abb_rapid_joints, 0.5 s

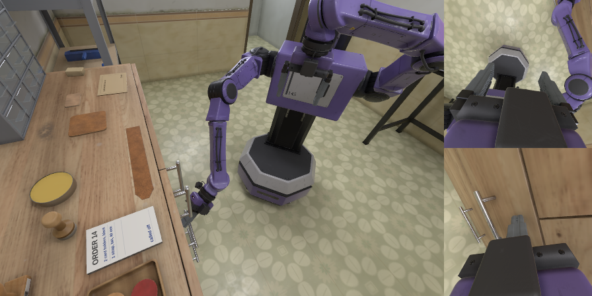R joints 90 15 29 61 28 46 -134, 722 -300 139, 74 -35 -58, 35 -54 77, 0. L joints 137 5 79 72 94 122 -155, 420 -52 600, 0 0 -100, 0 -100 0, 94. Torso joints 421. Camera 981 -84 899, -66 -22 -72, -37 93 5
T_ROB_R: MoveAbsJ [90.3,15.2,28.7,61.4,27.7,45.8,-133.9], vmax, fine, tool0;
T_ROB_R: g_MoveTo 0.0;
T_ROB_L: MoveAbsJ [136.5,4.6,79.5,72.5,93.5,122.5,-155.2], vmax, fine, tool0;
T_ROB_L: g_MoveTo 94.0;
Set_torso [421.1];

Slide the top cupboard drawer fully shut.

T_ROB_R: MoveAbsJ [88.5,15.2,29.0,57.1,29.0,43.1,-134.9], vmax, fine, tool0;
T_ROB_R: g_MoveTo 5.5;
T_ROB_L: MoveAbsJ [136.3,4.2,79.2,71.8,93.5,122.6,-155.6], vmax, fine, tool0;
